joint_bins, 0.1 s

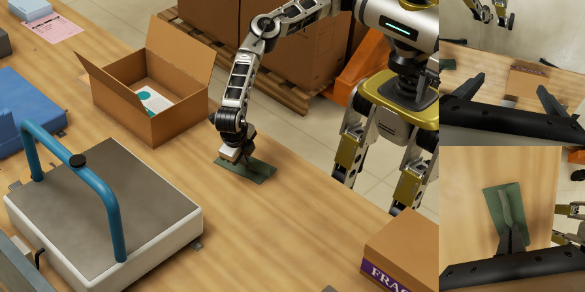R joints 84 12 -111 43 -70 92 108, 512 -158 42, -37 -7 -93, -91 -17 37, 4. L joints 134 62 -98 110 121 -111 53, 340 276 375, 0 0 -100, 0 100 0, 110. Torso joints 470. Camera 1447 731 1234, -51 -54 -66, -73 69 0

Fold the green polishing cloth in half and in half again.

125 124 128 119 128 128 124 0 128 128 128 128 128 128 128 255 128
